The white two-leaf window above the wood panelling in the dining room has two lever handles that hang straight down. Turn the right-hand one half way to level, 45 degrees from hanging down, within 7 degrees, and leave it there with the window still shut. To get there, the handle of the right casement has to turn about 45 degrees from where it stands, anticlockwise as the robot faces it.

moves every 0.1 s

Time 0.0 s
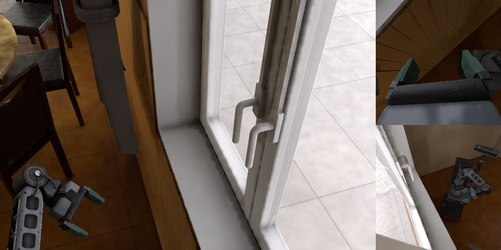C545 R431740393574565482470508405094e404733322

R500500500500500500460
R507497501500499500460
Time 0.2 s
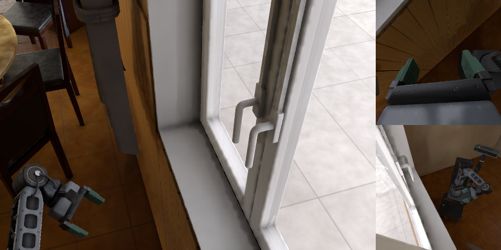C545 R432740393574565482470508405093e404733322

R519492503499498499460
R534487504499497498460
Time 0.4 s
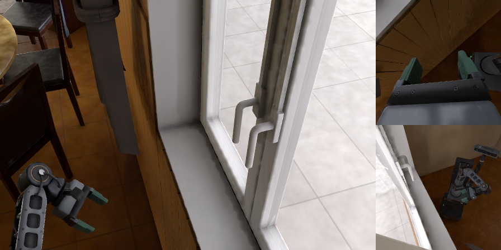C545 R437738394575564483472507404075e404733322

R545483505498495498463
R552480504498494498500
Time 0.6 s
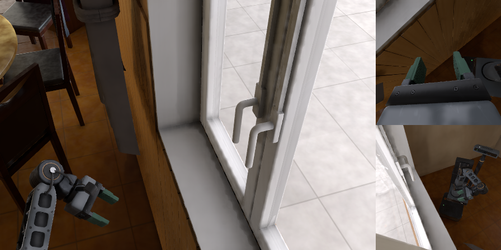C545 R446734395576563485476506403057e405733323

R554478501498494497500
R554478498499494497500
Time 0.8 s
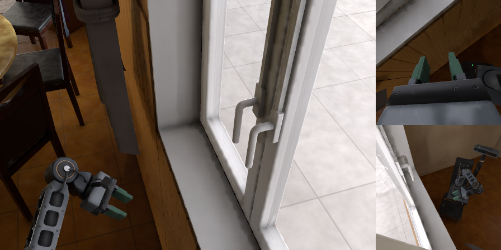C545 R458730395578562487480505402042e406733325

R553477495499493497500
R553477493498493496500
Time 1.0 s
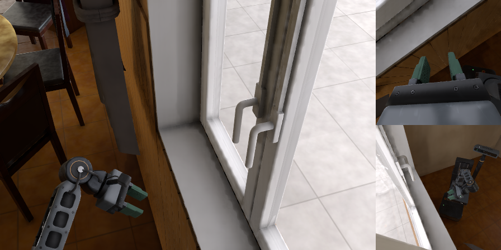C545 R469725393579560490484505401042e408733326

R552477490498493496500
R551477487498494497500
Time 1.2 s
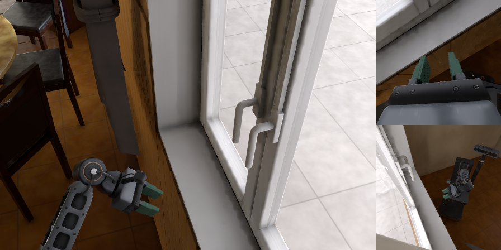C545 R479720391581558493489504401042e409734327

R551476483499494497500
R549477481499493496500
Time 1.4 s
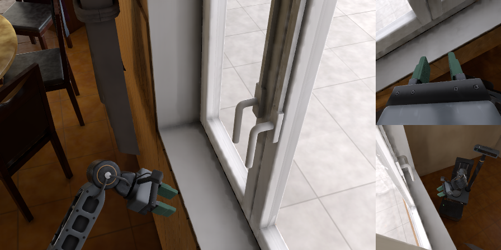C545 R490715388582557496493503400042e412734329

R547476478498493496500
R543477477498494496500
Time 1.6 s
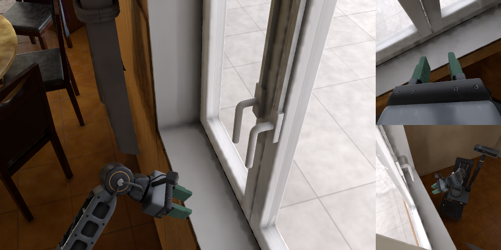C545 R499710383584555499498501400042e415735330

R537480479499495497500
R528484481499496497500
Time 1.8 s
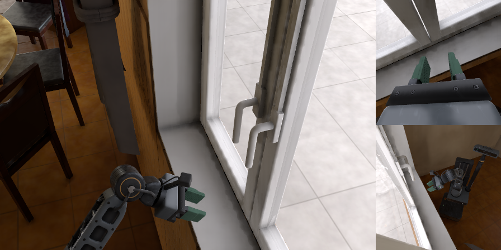C545 R505708380585553501501501400042e419736332

R520488485499497498500
R511493491500498499500
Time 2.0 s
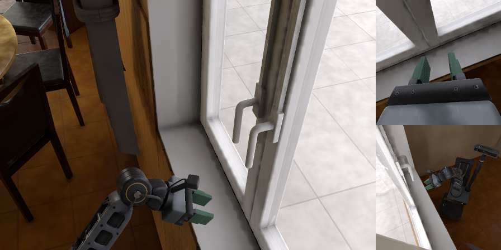C545 R510705376585552503504500400042e422736332

R505497497500499499500
hold
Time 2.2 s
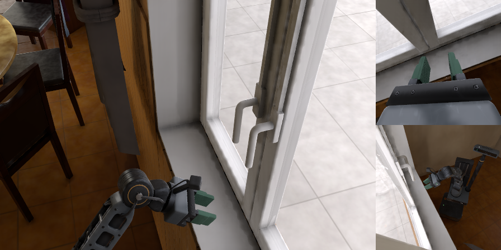C545 R510704375586552504504500400042e422736332

hold
hold
R500498499
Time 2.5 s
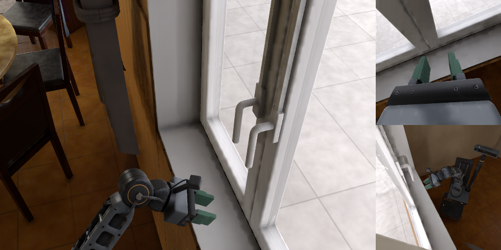C545 R510704375586551503504500400042e422736332

R500494500e500495500
R500490500e499489499
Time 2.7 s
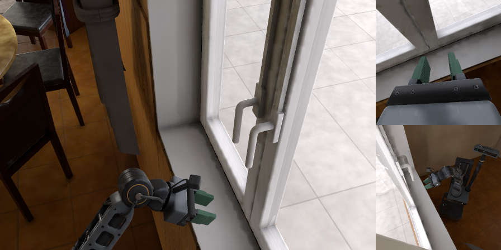C545 R510703375586551503504500400042e423736332

R500485500e499483499
R500480500e500481500
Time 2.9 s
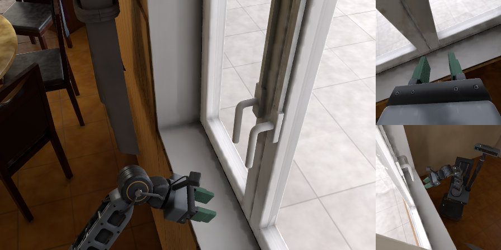C545 R510701375586551503504500400042e422733332

R500475500e503480503
R500473500e506481505
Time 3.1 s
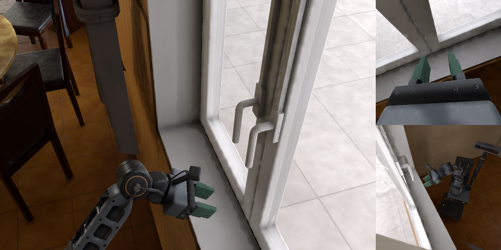C545 R510695375586551503504500400042e423728333

R500476500e504481503
R500478500e501480501
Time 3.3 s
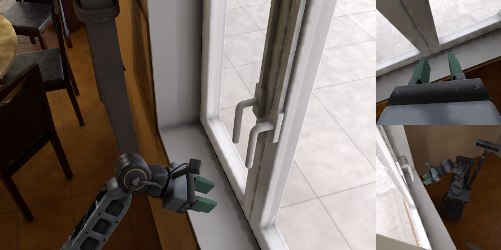C545 R510690375586552503504500400042e424725334

R500479500e500479500
R500479500e499478499
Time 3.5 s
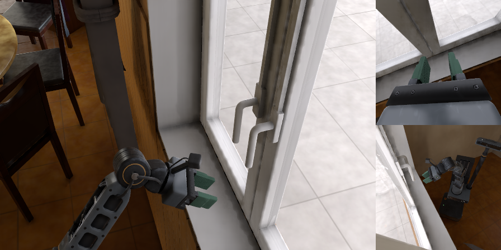C545 R510685375586551503504500400042e424720334

R501479501e500478499
R500478500e500478500
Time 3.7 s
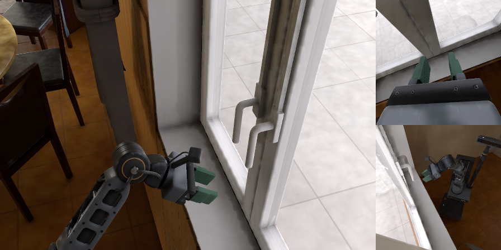C545 R510682375586552503504500400042e424716334

R500479500e499478499
R500478500e500479500
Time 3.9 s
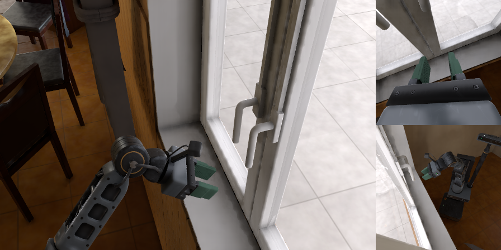C545 R510676375586552503504500400042e424711334

R500479500e499478499
R500479500e500478499
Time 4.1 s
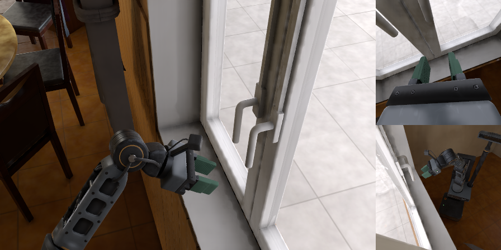C545 R510672375586551503504500400042e424707334

R500478500e500479500
R500477500e501479501
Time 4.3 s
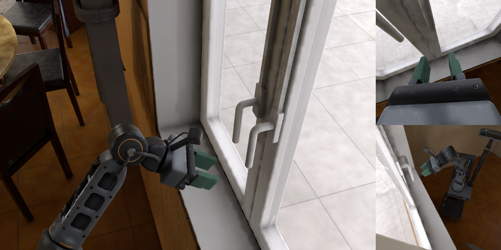C545 R510667375586551503504500400042e424702334

R500479500e500478500
R500480500e499478499
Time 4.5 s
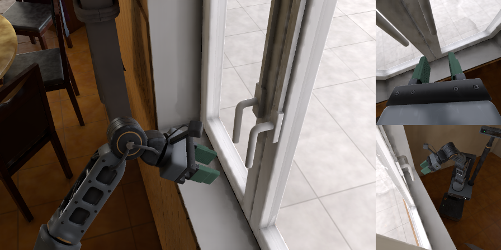C545 R510663375586552503504500400042e424698334

R500479500e499478499
R500478500e500478500
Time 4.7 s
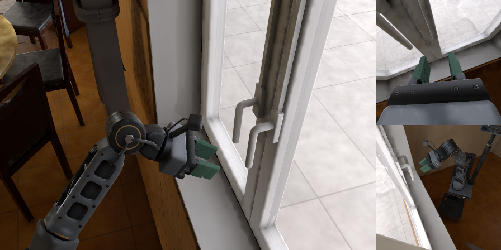C545 R510659375586551503504500400042e424693334

R500479500e500478500
R500479500e500479500
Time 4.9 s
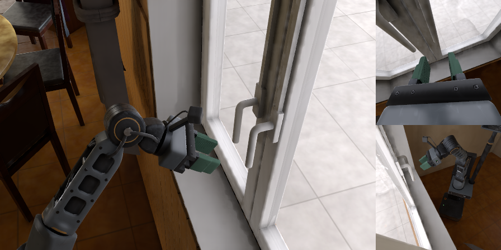C545 R510654375586552503504500400042e424689334

R500481500e498478498
R500485500e494476494
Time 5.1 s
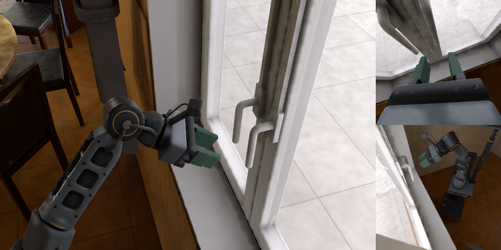C545 R510650375586552503504500400042e424684333

R500490500e494482494
hold
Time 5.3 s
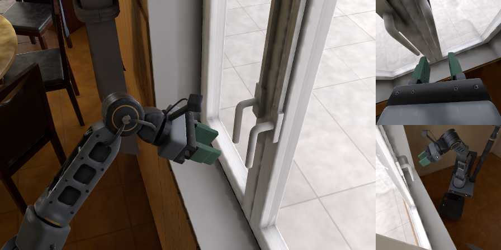C545 R510648375586551503504500400042e422680332

hold
hold
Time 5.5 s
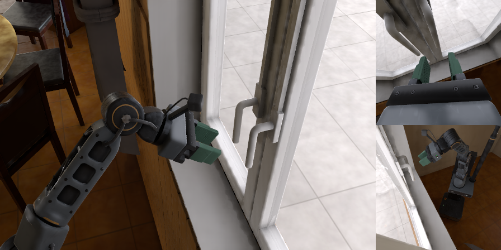C545 R510648376586551503504500400042e422679332

hold
hold
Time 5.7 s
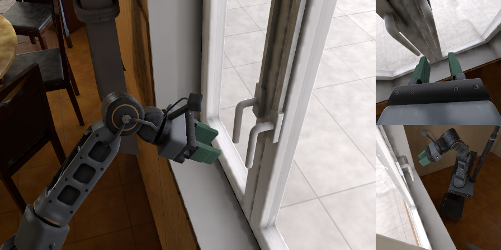C545 R510648375586551503504500400042e422680332

R508504501
R516508503
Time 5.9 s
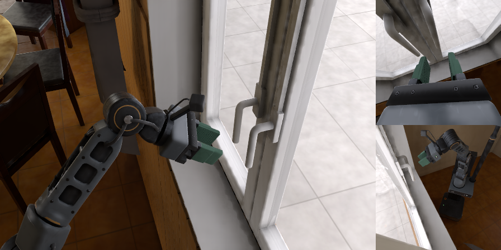C545 R512649376586551503504500400042e423680332

R523513504
R526515505
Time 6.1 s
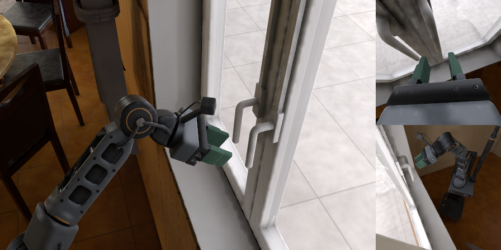C545 R517651377586552503504500400042e425681333

R527515504
R527515503
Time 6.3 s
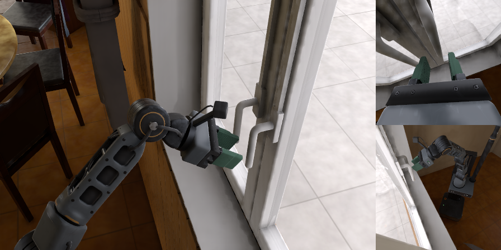C545 R523655377586552503504500400042e428682335

R524515502
R520512501501500500460
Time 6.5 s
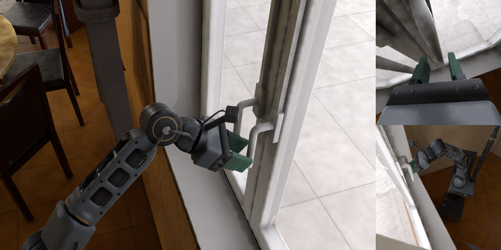C545 R528658378586552503504500400042e431683336

R514508501501500500460
R510505501500500500460
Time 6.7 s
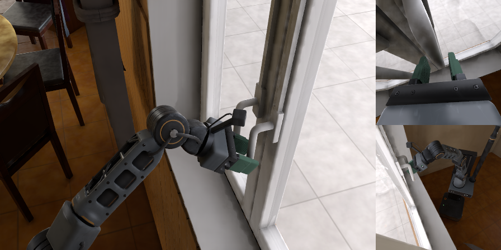C545 R531659378585552504504501400042e433684337

R505503500
hold
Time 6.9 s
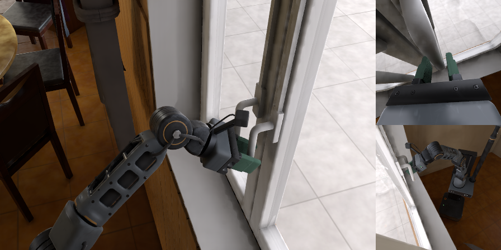C545 R531660378586552504504500400029e434684337

R500500500500500500467
hold
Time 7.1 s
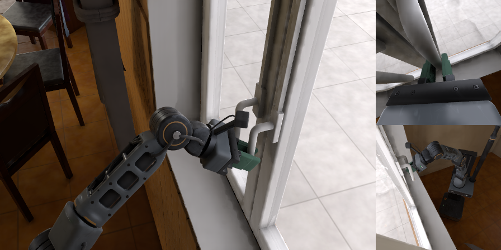C545 R531660377586552503504500400017e433684337

hold
hold
hold
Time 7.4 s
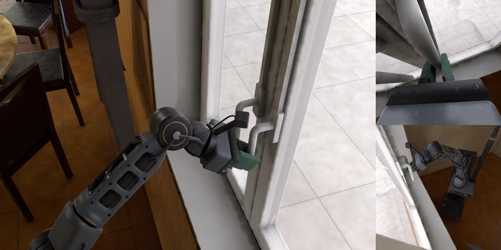C545 R531660377585552503504500400016e433684337

R501499500496499499500
R502499497492499497500
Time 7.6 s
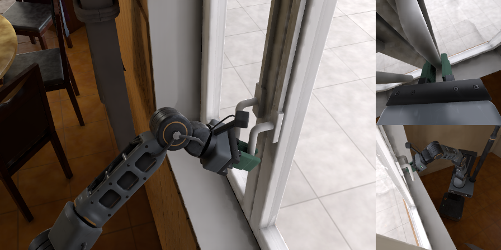C545 R531660377586551502504498400016e433684337

R503498492486499495500
R504497489482500494500
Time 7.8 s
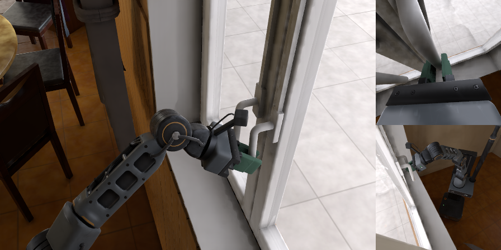C545 R532659375587549498504488401016e432684336

R505496488480500493500
R505495489479500493500
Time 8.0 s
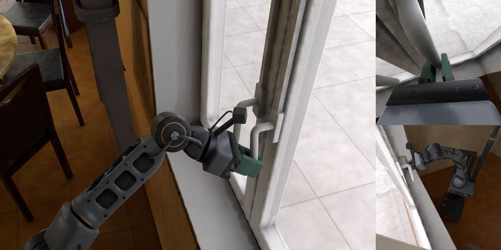C545 R533659372589546493503478402016e431683335

R505493490479500493500
R505492491479499493500
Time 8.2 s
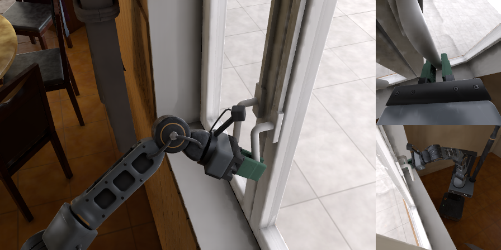C545 R534658369591539486502462407016e431683335

R505491491479499493500
R505491492479499493500
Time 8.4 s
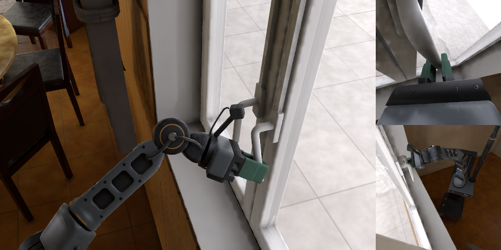C545 R535656366592533481500450413016e430682334

R504491494481499493500
R504491497483499494500
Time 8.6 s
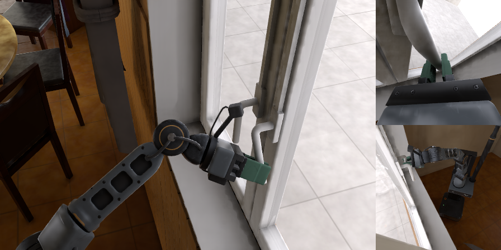C545 R535655364593528477498441420016e429682333

R503493499486499495500
R502494501489499496515
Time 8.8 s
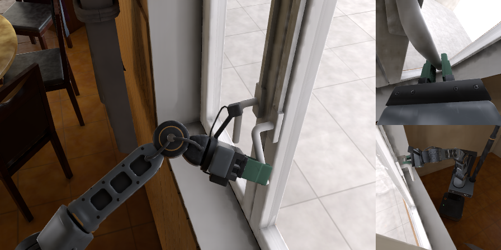C545 R536653362594524475496435424016e428681333

R502497504493499497512
hold
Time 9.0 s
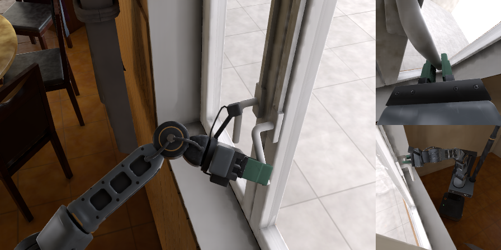C545 R536653362594522474496433426016e428681332

hold
hold
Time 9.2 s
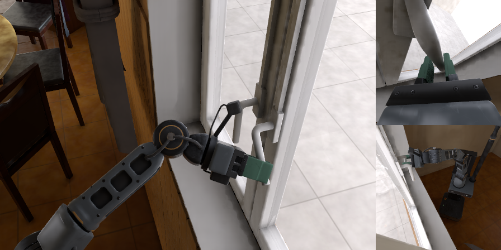C545 R536653364594521475496432427028e428681333

hold
R500499499
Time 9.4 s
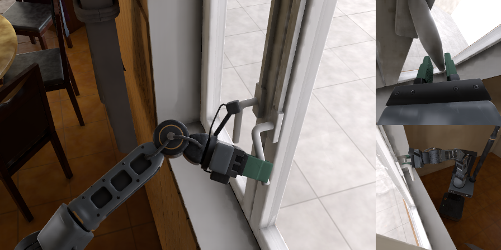C545 R536653364595521475496431427028e428681333

hold
hold
